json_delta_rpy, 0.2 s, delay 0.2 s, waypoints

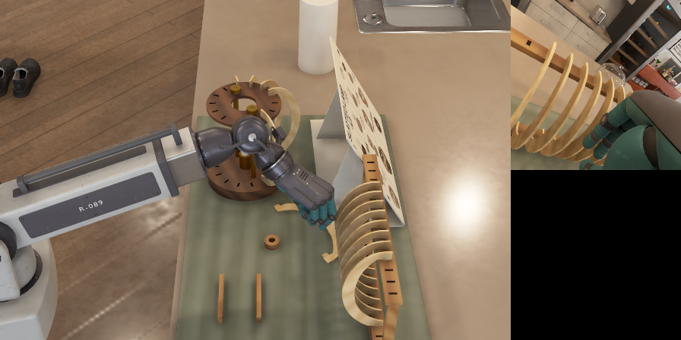R 674 -88 1139, 11 -13 -99, 76 -63 16, 9, tips 15 35 121, 24 61 122, 6 59 122, -9 32 78, -18 32 70. Base. Camera 277 -1150 2233, 19 74 -65, 97 -26 -1

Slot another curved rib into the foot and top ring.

{"arm": {"position": {"x": 6.8, "y": -30.6, "z": 22.1}, "rotation": {"roll": 6.2, "pitch": -5.2, "yaw": -15.6}, "grip": 0.00, "thumb": {"thumb_x": 0.9, "thumb_y": 9.5, "thumb_z": -3.5}, "index": {"index_x": -1.0, "index_y": -2.7, "index_z": -1.0}, "middle": {"middle_x": 0.0, "middle_y": -5.0, "middle_z": -1.8}, "ring": {"ring_x": 0.0, "ring_y": -0.8, "ring_z": -3.7}, "little": {"little_x": 2.1, "little_y": -1.2, "little_z": -4.1}}}
